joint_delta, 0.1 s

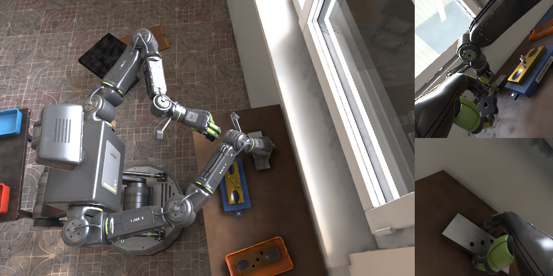R joints 93 -6 -90 50 65 -67 53, 639 96 16, -1 2 -100, 99 14 0, 50, tips 15 15 124, 23 80 125, 6 79 125, -10 40 65, -21 39 59. L joints 104 61 -97 141 35 -64 73, 455 141 96, 48 -8 -87, -81 34 -48, 36, tips 15 -21 124, 24 -75 125, 6 -69 126, -10 -43 56, -22 -42 51. Torso joints 228. Base. Camera 504 -333 1158, -6 40 -92, 100 -2 -7

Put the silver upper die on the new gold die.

R507506505510503491500484t503536490i499482497m499482495r500500497l501500498 L500500500501500499500485t502478495i497514497m501507498r500500500l500500500 B500500500
